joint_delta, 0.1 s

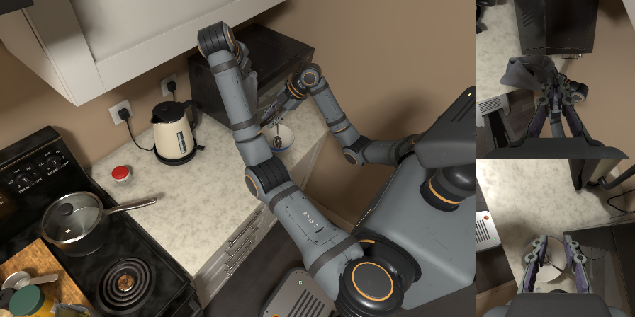R joints 31 22 104 45 -109 -57, 573 -228 1095, 36 36 -86, 92 -31 25, 31. L joints 79 -19 63 36 -111 45, 607 -98 1357, 17 -69 -71, 0 -72 70, 3. Torso joints 785. Camera 181 463 1816, 38 -50 -78, -76 -65 4

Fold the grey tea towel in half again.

L500500500500500500497
